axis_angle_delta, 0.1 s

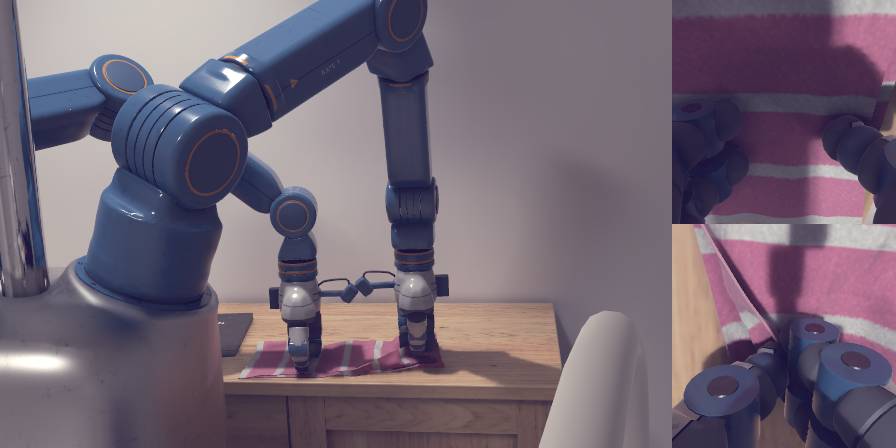R 417 -386 37, 4 1 -100, 99 13 4, 0, tips 0 -4 116, 16 8 119, -17 7 119. L 401 -211 24, 0 0 -100, -99 -13 0, 40, tips 0 32 116, 15 -30 117, -16 -31 117. Camera -969 -538 496, 96 19 -19, 18 -98 -5

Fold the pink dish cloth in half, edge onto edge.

right position: 0.0 0.0 1.0; gripper: 0.1; thumb: 0.0 1.1 -0.7; index: -0.1 -0.8 -0.4; middle: 0.1 -0.7 -0.4
left position: 0.0 0.0 -0.1; rotation: 0.72 -0.69 -0.07 0.3; gripper: 4.1; thumb: 0.0 0.1 0.0; index: 0.0 0.0 0.1; middle: 0.1 0.1 0.0
